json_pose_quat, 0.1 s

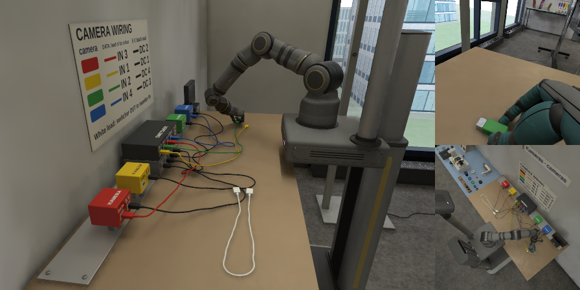R 367 -317 13, 0 -58 -82, -100 1 0, 5, tips 13 26 105, 13 52 106, 6 36 62. Base. Camera 272 1054 495, 13 -90 -41, -99 -14 1
{"arm": {"position": [0.367, -0.317, 0.013], "rotation": [0.214, 0.672, -0.676, 0.214], "gripper": 0.005, "thumb": [0.013, 0.026, 0.105], "index": [0.013, 0.052, 0.106], "middle": [0.006, 0.036, 0.062]}, "base": [0.000, 0.000, 0.000]}

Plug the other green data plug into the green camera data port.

{"arm": {"position": [0.368, -0.317, 0.010], "rotation": [0.213, 0.672, -0.676, 0.214], "gripper": 0.000, "thumb": [0.013, 0.037, 0.101], "index": [0.015, 0.040, 0.102], "middle": [0.006, 0.036, 0.061]}}
